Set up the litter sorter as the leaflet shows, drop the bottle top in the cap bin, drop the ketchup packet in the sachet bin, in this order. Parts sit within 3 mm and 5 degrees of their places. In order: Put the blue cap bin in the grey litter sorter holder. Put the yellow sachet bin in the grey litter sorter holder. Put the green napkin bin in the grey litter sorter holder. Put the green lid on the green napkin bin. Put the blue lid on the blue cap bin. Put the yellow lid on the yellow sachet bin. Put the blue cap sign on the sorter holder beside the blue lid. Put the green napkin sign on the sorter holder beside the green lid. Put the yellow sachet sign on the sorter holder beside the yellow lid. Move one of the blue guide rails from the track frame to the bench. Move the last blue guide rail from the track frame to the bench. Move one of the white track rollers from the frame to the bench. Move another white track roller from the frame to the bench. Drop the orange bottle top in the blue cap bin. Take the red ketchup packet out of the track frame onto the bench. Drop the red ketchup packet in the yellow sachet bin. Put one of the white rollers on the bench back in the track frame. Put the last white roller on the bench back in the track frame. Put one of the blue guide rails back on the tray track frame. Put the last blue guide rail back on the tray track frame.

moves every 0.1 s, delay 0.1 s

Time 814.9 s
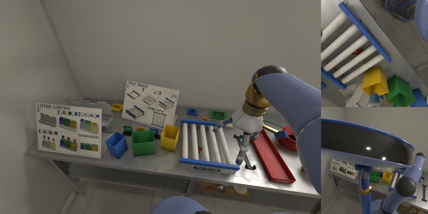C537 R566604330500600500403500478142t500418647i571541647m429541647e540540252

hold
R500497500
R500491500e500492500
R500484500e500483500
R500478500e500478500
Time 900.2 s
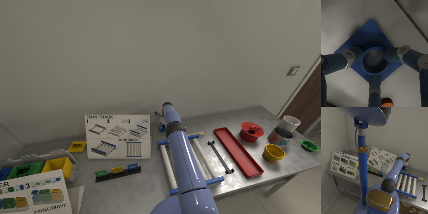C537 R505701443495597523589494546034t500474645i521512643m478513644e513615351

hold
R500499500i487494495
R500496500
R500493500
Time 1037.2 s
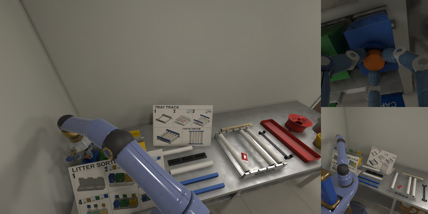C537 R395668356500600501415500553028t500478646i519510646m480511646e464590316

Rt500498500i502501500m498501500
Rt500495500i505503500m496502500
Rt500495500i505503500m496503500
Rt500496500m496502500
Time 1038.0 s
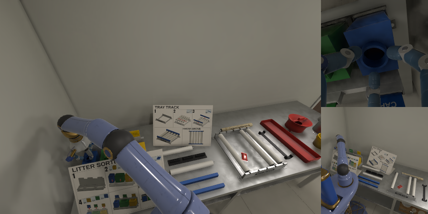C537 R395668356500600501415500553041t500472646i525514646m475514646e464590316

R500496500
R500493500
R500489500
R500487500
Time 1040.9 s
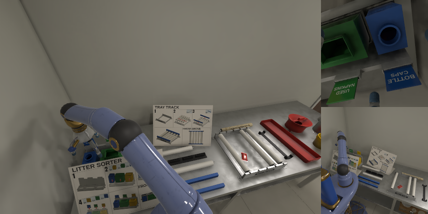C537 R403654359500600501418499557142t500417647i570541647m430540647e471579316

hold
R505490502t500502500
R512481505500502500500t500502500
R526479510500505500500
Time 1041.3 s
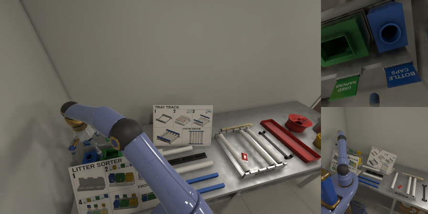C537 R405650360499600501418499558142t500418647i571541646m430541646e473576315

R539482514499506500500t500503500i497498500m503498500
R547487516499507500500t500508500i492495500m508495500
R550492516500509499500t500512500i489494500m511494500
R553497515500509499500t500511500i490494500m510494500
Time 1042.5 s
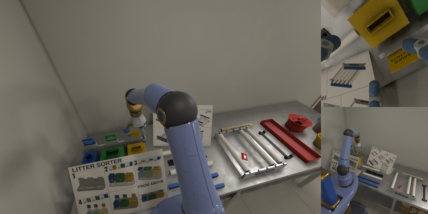C537 R472648378500600500445499584081t500445647i540523646m462522646e508553313

R554507509500509500500t500509500i489494488m511494487
R554508508500509499500t500510499i495497494m504498494
R554509508500508499500t500512493i496498494m503498494
R554509508500508499500t500512489i497499496m502499497
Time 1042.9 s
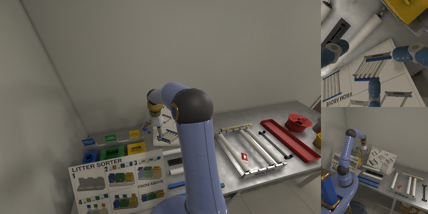C537 R495652382500600500457499590058t500457645i530517636m471517635e516551313

R554508507500509499500t500511488
R555508505500509500500t500507497i496498498m504498498
R555509504500509500500t500498502i500499500m500499500
R555509503500509499500t500500499i501500500m499500500
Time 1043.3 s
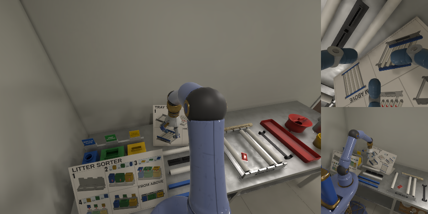C537 R519656385499600500470500595046t500467637i526515632m474515632e524552315

R555510503500509499500t500502498i499499499m501499500
R556511503500509500500t500505497i494497497m506497497
R556511503500508500500t500501497i501500500m500501500
R555511502500508499500t500500498
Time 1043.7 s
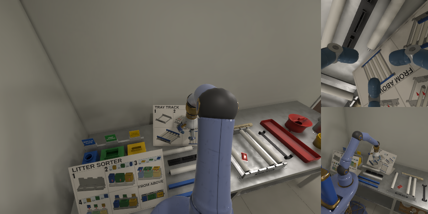C537 R547661386500600500484500599042t500469633i524514631m476514631e533554318

R553511500500509499500i504502502
R553511499500509500500m498501501
R554511499501509500500
R554512498501509499500
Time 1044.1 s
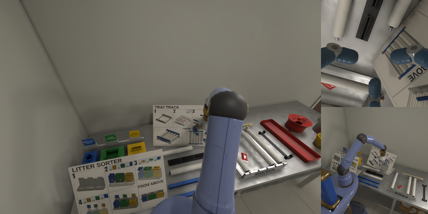C537 R567665385499600500496500600046t500468633i527515633m473516632e543559322

R553513497500508499500
R553514496500508499500
R553514495500509500500
R553512494501509500500
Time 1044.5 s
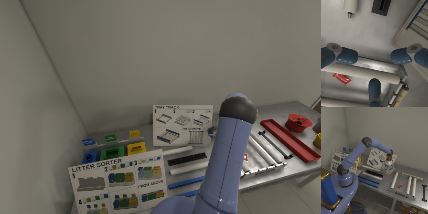C537 R594672383499600499510501599046t500469633i527515633m473516632e554567325

R553512493501508499500
R553513492500508499500
R553515492500509499500
R552517493501508499500
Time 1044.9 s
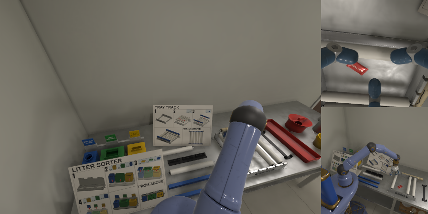C537 R614677380500600499521501598046t500469633i527515633m473516632e566577327

R551519493501508499500
R547520492501507500500
R540523492500506500500
R526527494500504499500
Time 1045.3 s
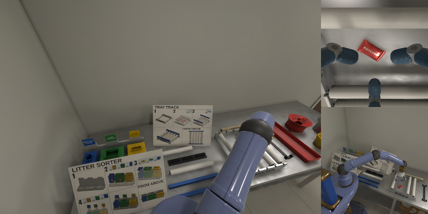C537 R634686377499600499532501595046t500469633i527515633m473516632e579593327

R513530497501502499500
R505526499501501499500
R502519500
R500511500
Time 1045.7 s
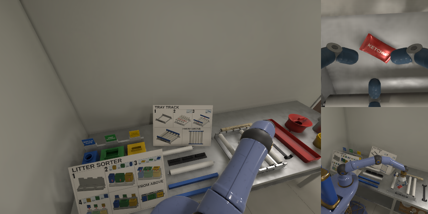C537 R638697376500600500534500594046t500469633i527515633m473516632e582602327

R500505501
hold
hold
hold
R500508499500501500500
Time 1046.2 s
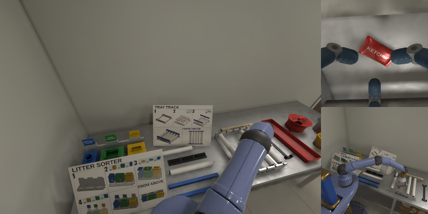C537 R638699376500600500534500594046t500469633i527515633m473516632e582603327

R500517499500502500500
R500518499
R500513500
R500510500
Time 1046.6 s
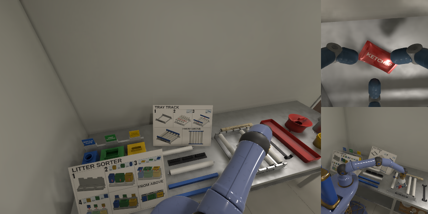C537 R638705376500600500535500594046t500469633i527515633m473516632e583607328

R500507500
hold
hold
hold
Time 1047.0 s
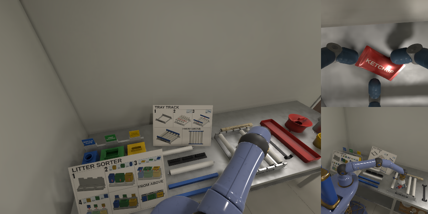C537 R638707376500600500535500594046t500469633i527515633m473516632e583609328

R500501500
R500503500
R500504500
R500505500
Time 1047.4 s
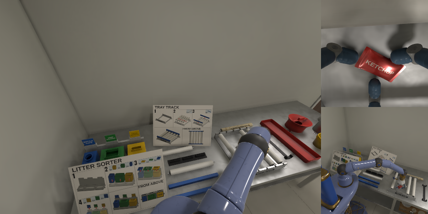C537 R638709376500600500535500594046t500469633i527515633m473516632e583610328

R500505501
R500500500
hold
Ri500501500
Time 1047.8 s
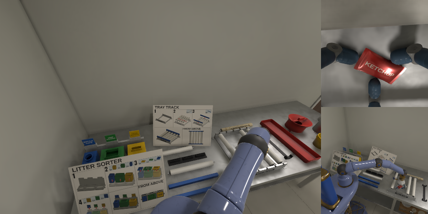C537 R638709376500600500535500594046t500469633i527515632m473516632e583610328

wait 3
Rt500499500
Rt500504500i496498500m504498500
hold
R499501500m504498500
Rt500505500i496497500m504497500
Rt500502499i499499499m502499499
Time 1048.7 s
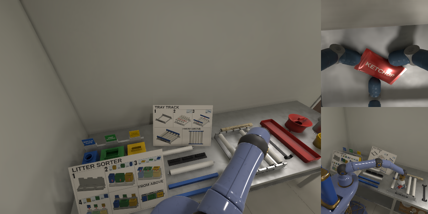C537 R638709376500600500535500594040t500472633i524514632m476514632e583610328

Rt500503498i496497498m504497498
Rt500503498
Ri496498498m504498498
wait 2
Ri497500500
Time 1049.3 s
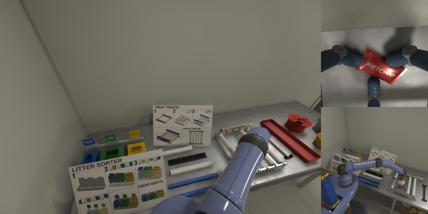C537 R638709376500600500535500594034t500475631i522512631m478512631e583610328

Rm503500500
Ri496500500m504500500
Rt500502500
R500500500m505500499
hold
R500499501t500502500i496498499m505498499
R500497501
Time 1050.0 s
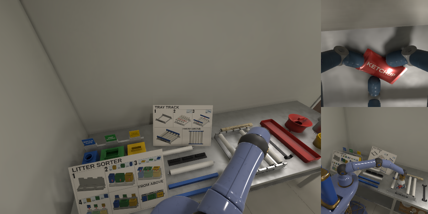C537 R638709376500600500535500594033t500477632i522512632m478512632e583609328

R500494500i495498498
R500491499t500503499
R500490499m505498498
R500491500
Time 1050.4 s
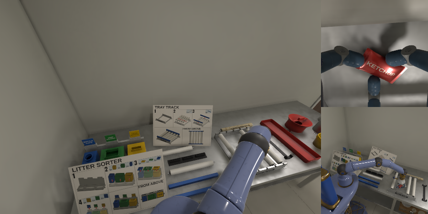C537 R638705376500600500535500594032t500477632i522512632m478512632e583607328

R500491501
R500494501
R500497500
hold
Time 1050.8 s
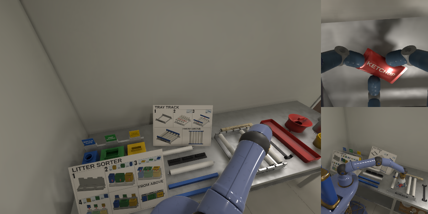C537 R638703376500600500535500594032t500477632i522512632m478512632e583605328

hold
R500498499
R500489497500502500500
R501479493500507500500
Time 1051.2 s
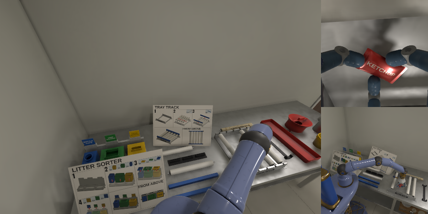C537 R638701375500600500537500593032t500477632i522512632m478512632e582603327

R503475483500515500500
R504476474500524500500
R504481469500529500500
R502487469499530500500
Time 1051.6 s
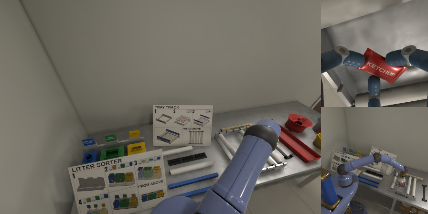C537 R640691364501600501569499573032t500477632i522512632m478512632e581590323

R501492470499531500500
R500496472499531500500
R497497473500531501500
R495497475500531501500
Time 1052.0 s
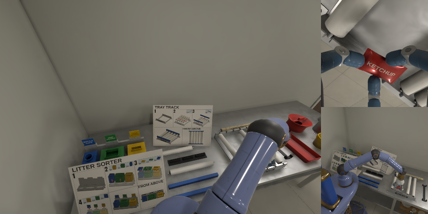C537 R639689352500600500594500533032t500477632i522512632m478512632e578583321

R492497477499531500500
R489497479499531500500
R486498480499531500500
R485498481499531500500
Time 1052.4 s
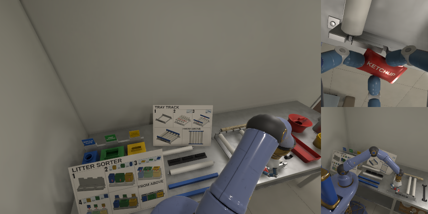C537 R634688343501600500600499492032t500477632i522512632m478512632e574576320

R483499483499531500500
R481500485500531501500
R478502487500531501500
R476503488499531501500
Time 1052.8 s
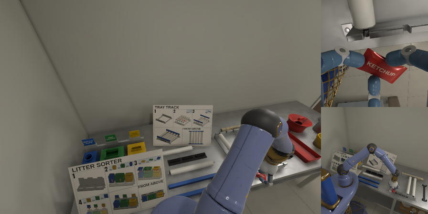C537 R626688337500600500585500447032t500477632i522512632m478512632e567571321

R474505490499531500500
R472507491499531500500
R469511493500531501500
R469517495500530501500
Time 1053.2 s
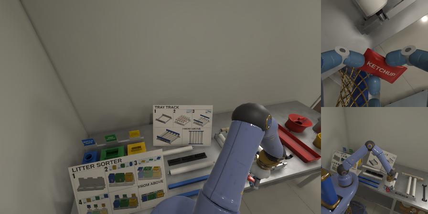C537 R614691333499600500551500414032t500477632i522512632m479512632e560569324

R472525497499525501500
R478530499499519500500
R487526500500511500500
R494519500500504500500
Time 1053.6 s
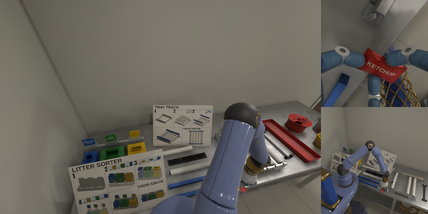C537 R604703332499600499523500403032t500477632i522512632m479511632e559573328

R498510500500501500500
R500504500
R500501500
hold
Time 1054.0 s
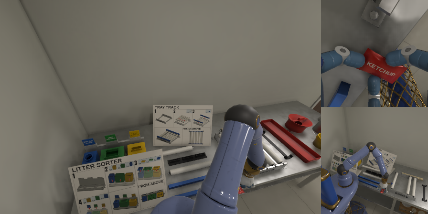C537 R604706332498600499522499402032t500477632i522512632m479511632e560575329

hold
R499500500
R499502500501500499500
R499504500501500498500
R499505499
